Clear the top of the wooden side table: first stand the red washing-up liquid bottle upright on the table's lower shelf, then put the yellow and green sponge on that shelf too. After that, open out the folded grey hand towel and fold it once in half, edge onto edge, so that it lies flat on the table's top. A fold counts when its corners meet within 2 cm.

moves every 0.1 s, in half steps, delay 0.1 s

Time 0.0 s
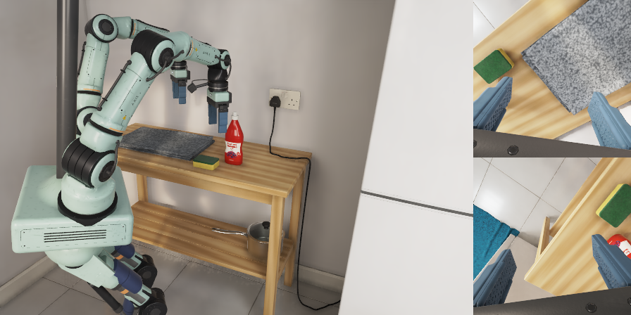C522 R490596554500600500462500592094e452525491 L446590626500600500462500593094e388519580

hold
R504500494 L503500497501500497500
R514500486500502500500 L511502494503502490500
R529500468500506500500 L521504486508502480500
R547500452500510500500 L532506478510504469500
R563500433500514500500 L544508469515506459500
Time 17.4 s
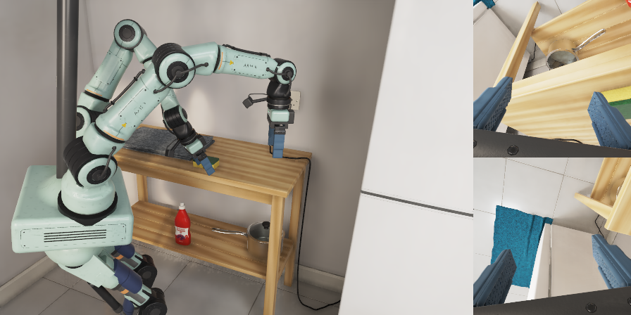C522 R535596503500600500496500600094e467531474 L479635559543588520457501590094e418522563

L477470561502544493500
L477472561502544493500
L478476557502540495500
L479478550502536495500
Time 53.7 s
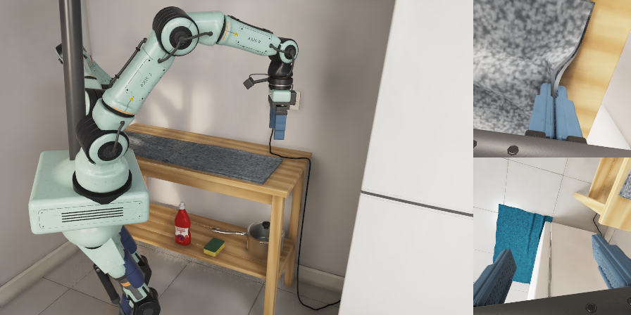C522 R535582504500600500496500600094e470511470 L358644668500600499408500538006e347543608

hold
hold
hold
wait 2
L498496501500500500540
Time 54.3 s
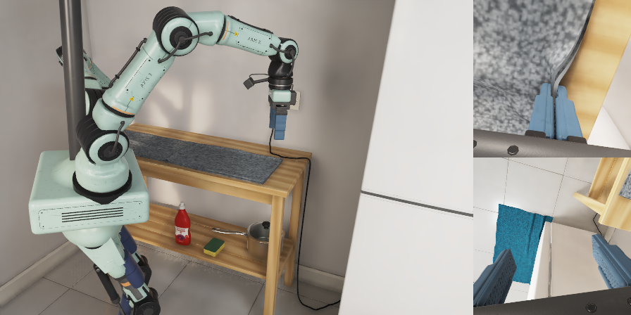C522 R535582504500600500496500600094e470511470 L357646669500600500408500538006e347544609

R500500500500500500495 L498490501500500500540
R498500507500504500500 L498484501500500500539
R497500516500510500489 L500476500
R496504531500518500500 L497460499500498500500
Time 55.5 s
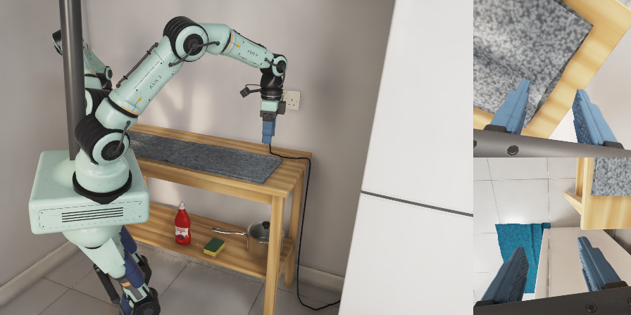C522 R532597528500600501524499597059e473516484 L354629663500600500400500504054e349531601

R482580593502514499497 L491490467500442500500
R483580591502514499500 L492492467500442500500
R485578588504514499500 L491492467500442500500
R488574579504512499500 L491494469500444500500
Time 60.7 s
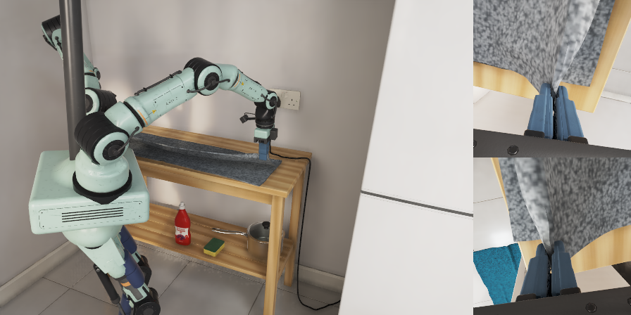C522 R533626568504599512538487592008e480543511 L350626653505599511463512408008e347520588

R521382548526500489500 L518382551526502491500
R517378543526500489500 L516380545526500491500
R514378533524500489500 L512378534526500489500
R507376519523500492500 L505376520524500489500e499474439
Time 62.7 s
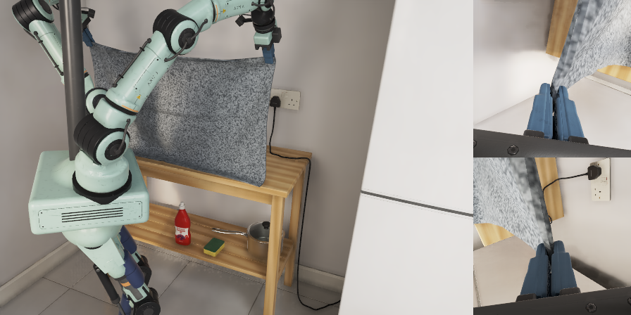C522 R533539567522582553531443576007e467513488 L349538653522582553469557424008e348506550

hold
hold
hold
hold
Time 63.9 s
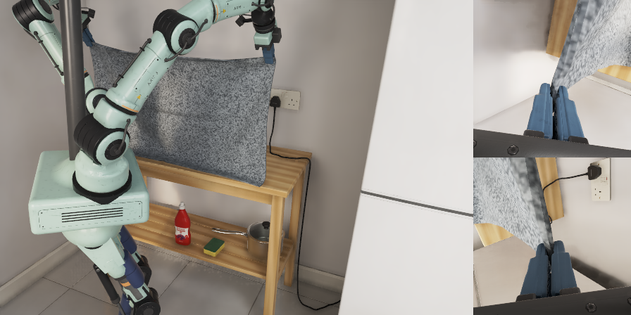C522 R533539567522582553531443576007e467513488 L349538653522582553469557424008e348506550

hold
hold
hold
hold
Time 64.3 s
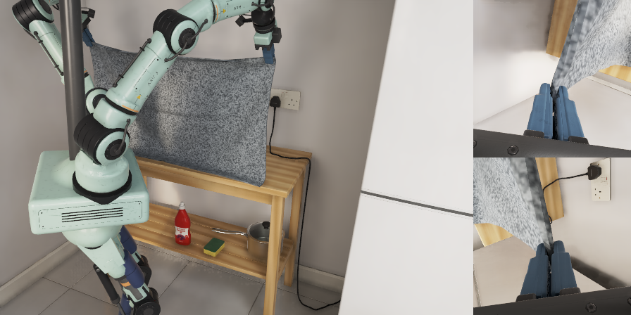C522 R533539567522582553531443576007e467513488 L349538653522582553469557424008e348506550

hold
hold
hold
hold
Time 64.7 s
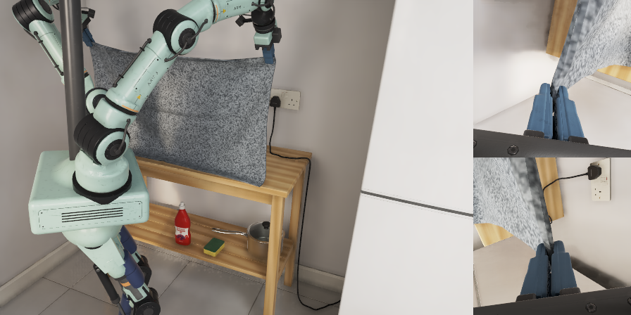C522 R533539567522582553531443576007e467513488 L349538653522582553469557424008e348506550

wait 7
R505504515504500499500 L503504508506500498500
R513510531508500497500 L505510515509500497500
R522518556515500495500 L510518528515500495500
R530522572519500493500 L513524536519500493500
R532526584522500490500 L515526541523500492500
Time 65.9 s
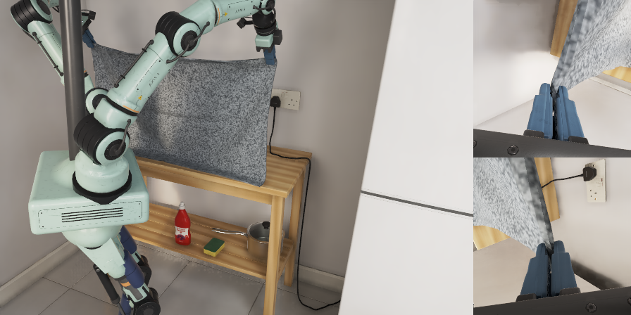C522 R535540571523579557530439573007e468515490 L350540655523579556470561427008e347507549

R534526583522500490500 L517526541523500492500
R529522570520500491500 L515522535520500491500
R523516553515502495500 L509516526514500493500
R513508531509502497500 L505508513509500497500
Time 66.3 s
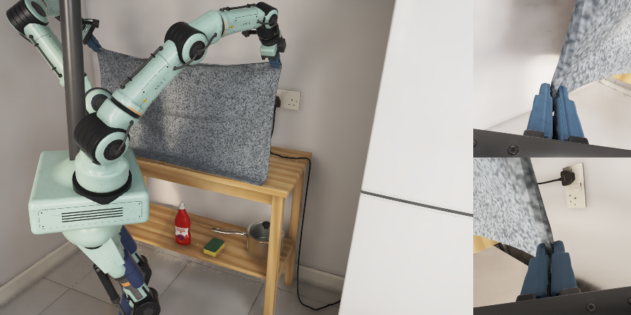C522 R541545586527570566526429565007e472521497 L353545662528570566473571435008e343510549

hold
hold
hold
hold
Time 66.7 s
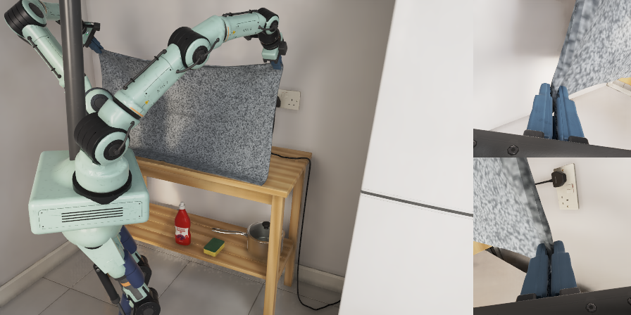C522 R543546590528567568526426562007e473523499 L354546664529567569474574438008e341511549

hold
R500500500
hold
hold
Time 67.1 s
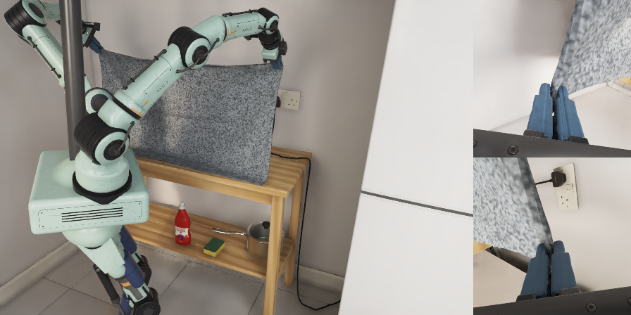C522 R543546590528567568526426562007e473523499 L354546664529567569474574438008e341511549

hold
hold
hold
hold
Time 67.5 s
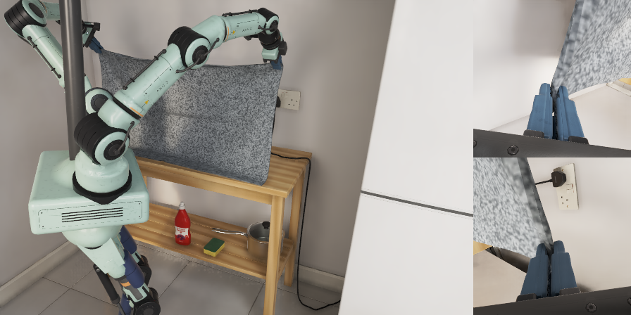C522 R543546590528567568526426562007e473523499 L354546664529567568474574438008e341511549

hold
hold
hold
hold
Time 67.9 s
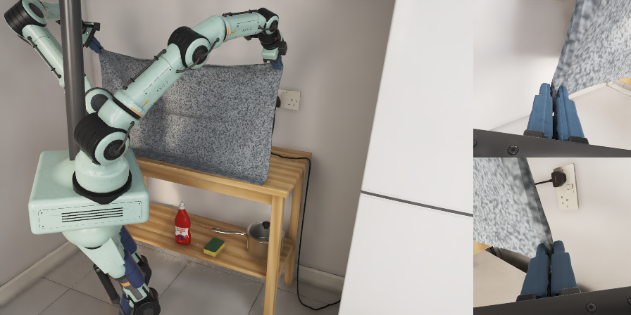C522 R543546590528567568526426562007e473523499 L354546664529567568474574438008e341511549

hold
hold
hold
hold
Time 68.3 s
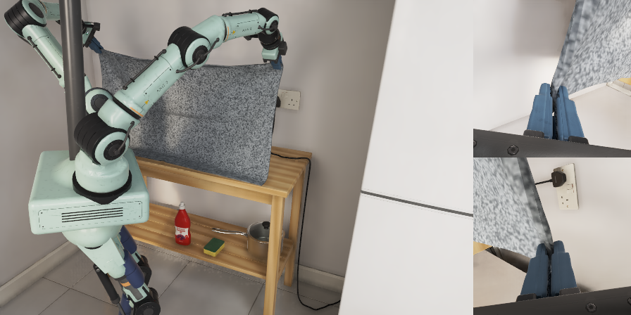C522 R543546590528567568526426562007e473523499 L354546664529567568474574438008e341511549

hold
hold
R505504509502500499500 L503504509502500499500
R509508518506500498500 L507510521504500499500
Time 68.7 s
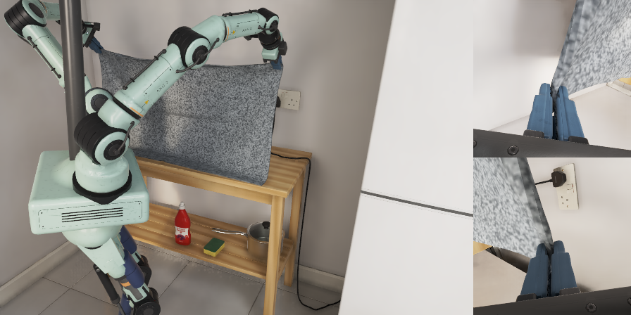C522 R543546590528567568526426562007e473523499 L354546664529567568474574438008e341511549

R514522533509500497500 L514522540509500497500
R518534545513500495500 L521534552513500495500
R520552550517500494500 L522552562517500494500
R521564552520500491500 L527564569521498493500
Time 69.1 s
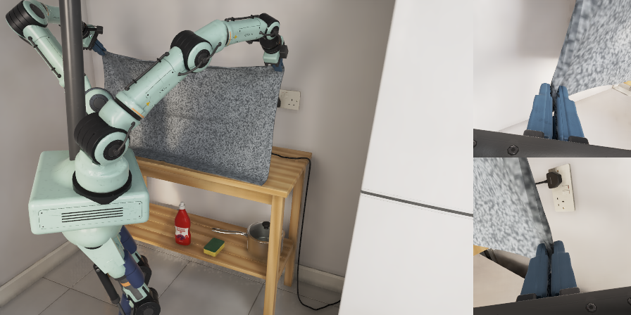C522 R545550595529563572525423559007e475526501 L356549670530563571476577441008e340512553

R519576546520500491500 L527576571523498492500
R515584541522500490500 L527582569523498492500
R516586539523500492500 L524586568523500492500
R517588541525500491500 L523588566525500491500
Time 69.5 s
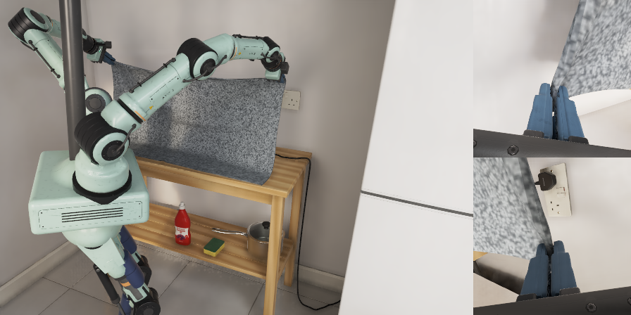C522 R548562603532553578520415549007e479531502 L362562682533552579480585452008e335518563

R519588546526500491500 L523588566526500489500
R518588551528500488500 L525588565528500488500
R519588555528500488500 L525588563528498490500
R521588552528500490500 L520590557526498491500
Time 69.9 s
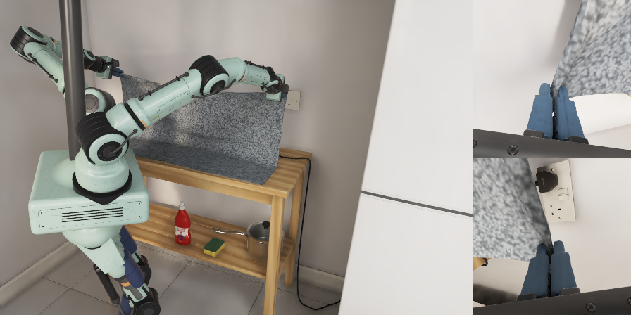C522 R552578612535538586514408535007e487544502 L366578694536538585486593465008e326534575

R520588538521500493500 L517592541519498493500
R515588518 L508590523
R500572489494500502500 L497578491494500502500
R485562463479500507500 L483562459479500507500
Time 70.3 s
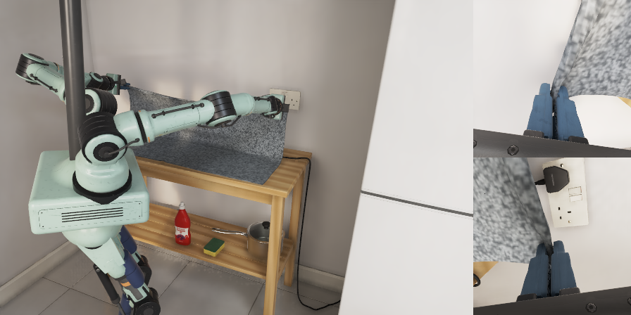C522 R555594619537525590510403524007e493567505 L370594702537525589491597477008e320556584

R470544432465500515500 L473544429463500515500
R464538411454500519500 L463534409452500519500
R464536398446500521500 L461534401446500521500
R465540396442502523500 L460540400442500521500
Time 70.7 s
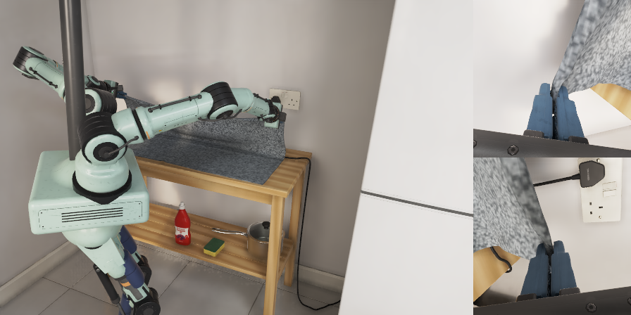C522 R550604610534543584516410540007e492556500 L366604692535543583483590460008e322544581

R466546398440502523500 L461548403442500521500
R466552404440502523500 L465554406440500521500e574416506
R468558410440500523500 L467560412442500523500
R469562418440500523500 L469564420440500523500
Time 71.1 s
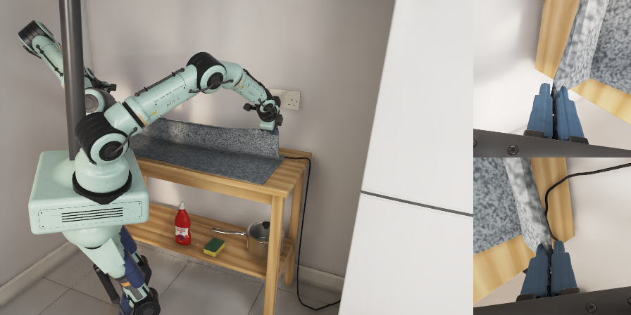C522 R544612592526573563528432567007e483539503 L359612675527573563472568432008e334525578

R472566427440500523500 L473566429442500523500
R475568435440500521500 L475566435442500523500
R477562442445500519500 L477560442448500521500
R480554450453500517500 L481550452454500519500
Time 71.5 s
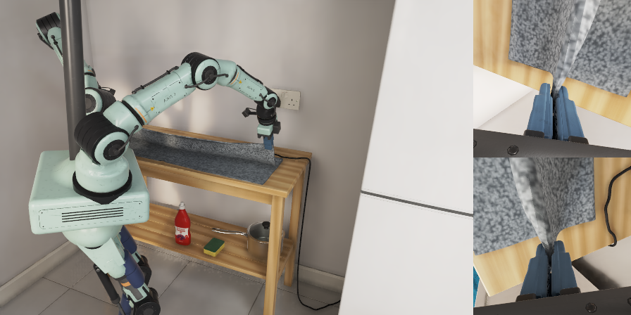C522 R538624578513593534536464586008e479541512 L353624661514593533464536414008e346519586

R484540461464500513500 L485536463465500515500
R489526474475500509500 L489526474476500511500
R493512487487500505500 L493514486
R498504494
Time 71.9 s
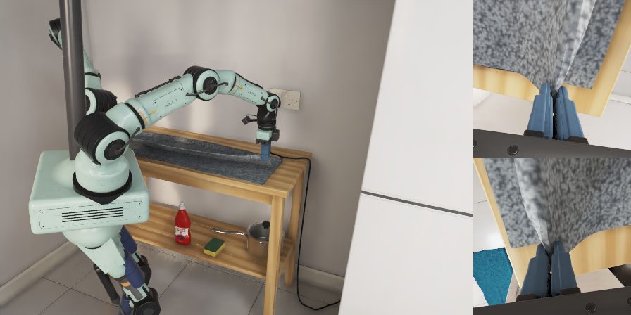C522 R535632571504599510538489592008e479550518 L350631654505599510462511408008e351522593

R499502498
hold
hold
hold
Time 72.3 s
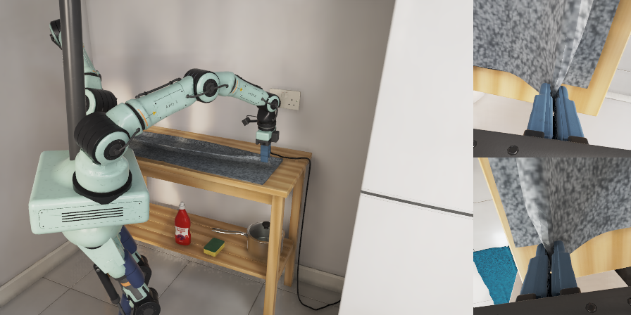C522 R535632570503600508538491592008e479552518 L349632653504600508462509408008e351522594

hold
hold
hold
hold
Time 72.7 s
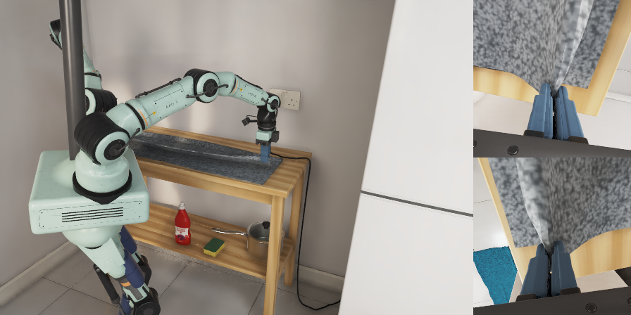C522 R535632570503600508538491592008e479552518 L349632653504600508462509408008e351522594

hold
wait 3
R497510491498500501500 L499510492498500501500
R491520482496500501500 L498520484496500501500e490510501
R487536469494500502500 L494536472494500502500e482516502
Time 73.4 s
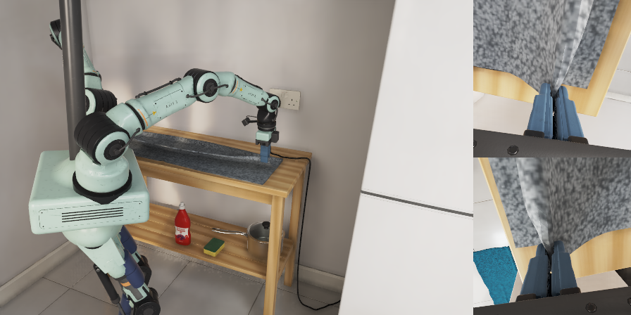C522 R534633569503600508538492592008e479552518 L349633653503600508462508408008e351522594

R483544464492500503500 L492546467492500503500e480520505
R485548469 L494548470e480524509
R491546480496500501500 L500544481494500502500e481526511
R497536492 L502534495e484522510
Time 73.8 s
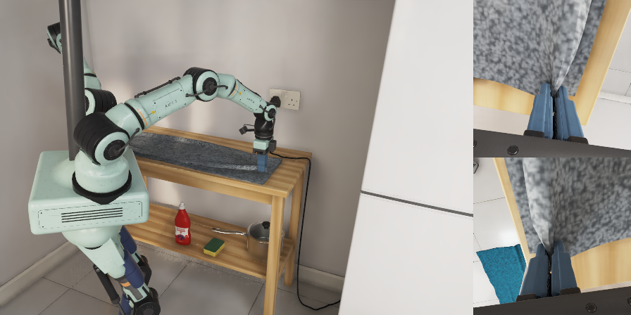C522 R532641564501600504538496592008e479551518 L348641648502600504462505408008e347526595

R501524502498500501500 L503524503e489520510
R501512504 L501514504
R501504502
hold
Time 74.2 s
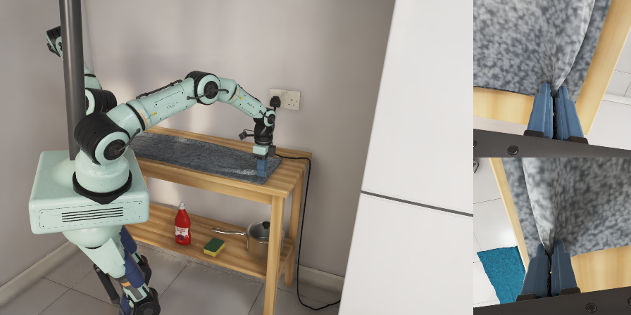C522 R532645564501600503538497592008e480553518 L349645648502600503462503408008e345529597

hold
hold
R500500500500500500540 L498500501500500500540
R500500500500500500540 L498500501500500500540
R500500500500500500540 L500500500500500500537
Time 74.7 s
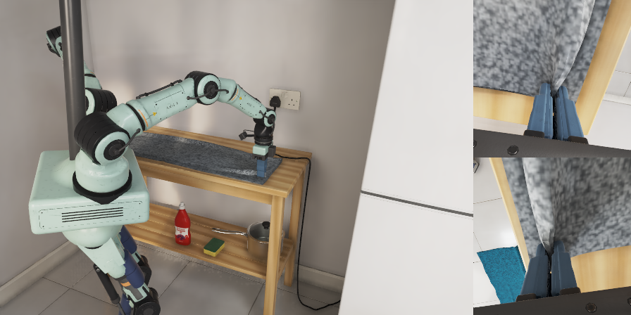C522 R532645564501600503538497592011e480553518 L349645648502600503462503408018e345530597

R500500500500500500513
hold
hold
R500498500 L500496500
R498480494 L498480494
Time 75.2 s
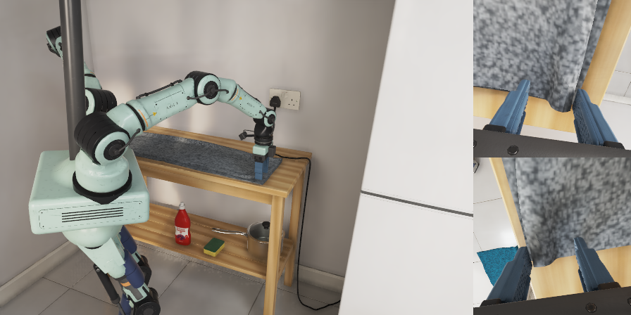C522 R532645564501600503539497592054e480553518 L349645648502600503462503408055e345530597

R496458489 L496458489
R493428479 L491428480
R491410474 L488410472
R491412474 L489412474
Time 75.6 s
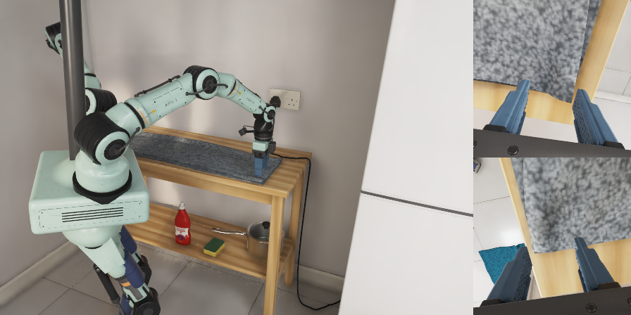C522 R531639562501600503539497592054e479548517 L348639646501600503462503408055e346525593

R493430479 L495432479500500500500
R494460489 L498462488
hold
hold
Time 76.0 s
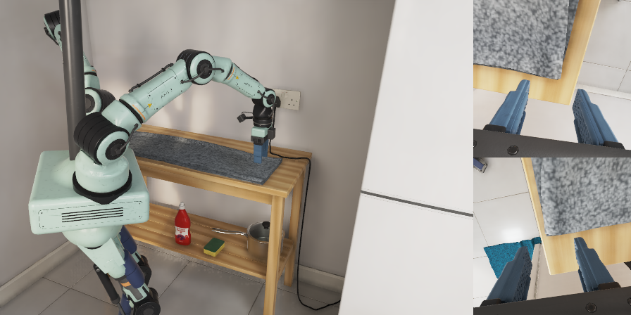C522 R529626558501600504538496592054e476537512 L346625642501600503462504408055e351516585

hold
R497492492500500500503 L495490493500500500505
R493480481500500500509 L491478482500500500508
R487460462 L485458463
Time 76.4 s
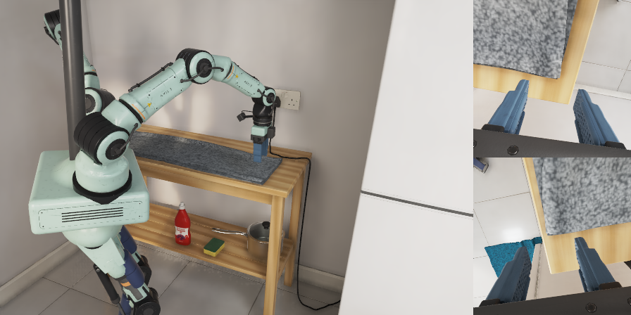C522 R529625558501600503539497592057e476536512 L346625642501600503462503408060e351515585

R480446450500500500509e483438453 L480446450500500500509
R477440442 L477440442e556452455
R478440444 L478442444e560456460
R479444448500500500506 L481446447500500500506e546464456
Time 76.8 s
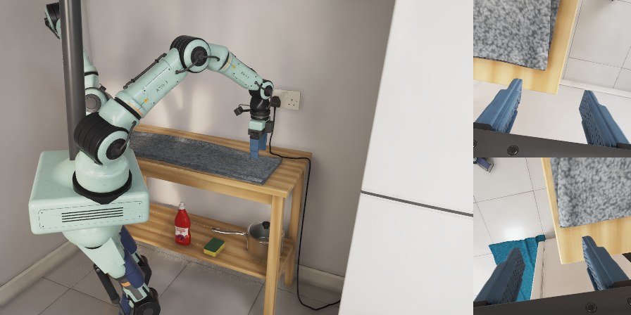C522 R526617550501600504539496592072e473526505 L343616634501600503462504408072e357508578

R479440446 L481444445499500498500e519472440
R477440442 L477440442499500498503e500478422
R481446445 L479444446
R484458461 L483456457
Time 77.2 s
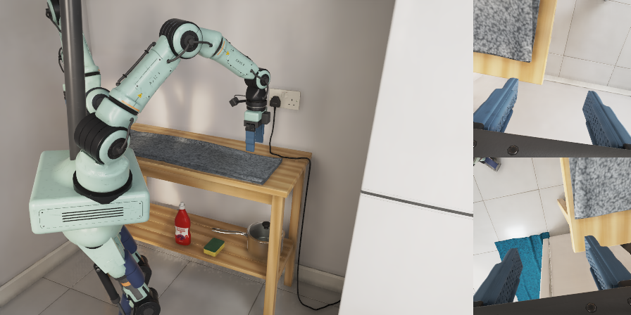C522 R522606540502600504539496592078e467516495 L339606624502600504462504408081e363502567

R492474477 L490474478
R497488492498500501505
L499498498
R500500500498500501497
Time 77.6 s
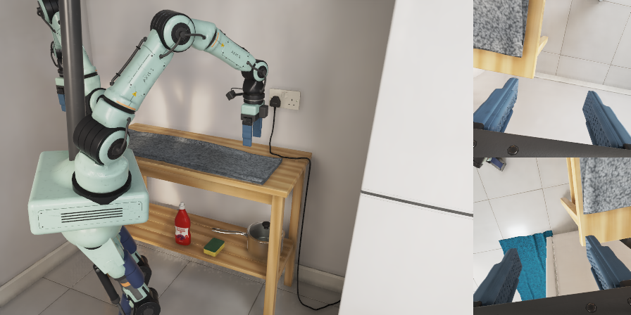C522 R520600535501600504538496592083e465512490 L337600619502600503462504408081e362501559

hold
hold
hold
hold
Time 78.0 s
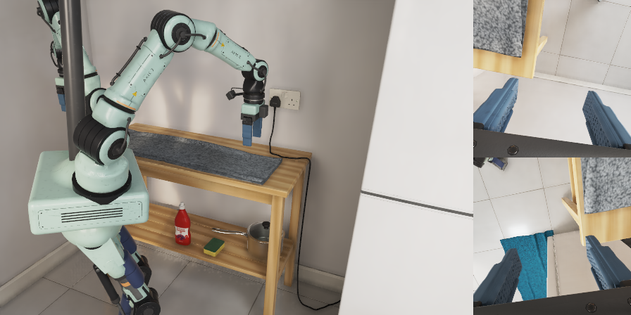C522 R520600535501600503538497592080e465512491 L337600619502600503462504408081e362501559

hold
hold
hold
hold
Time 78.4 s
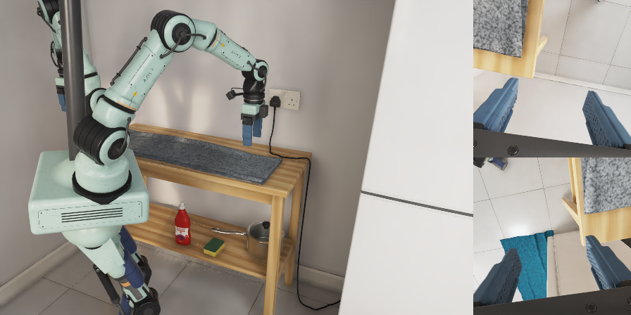C522 R520600535501600503539497592080e465512491 L337600619502600503462504408081e362501559

hold
hold
hold
hold
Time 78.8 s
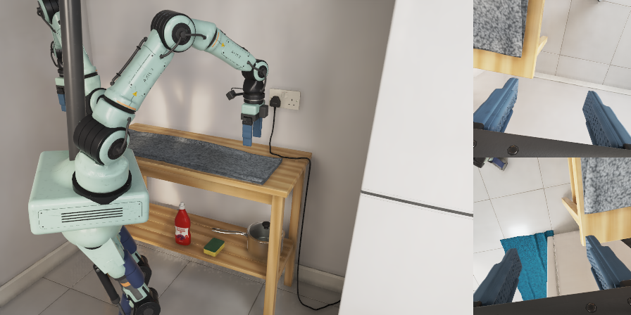C522 R520600535501600503539497592080e465512491 L337600619502600503462504408081e362501559

done
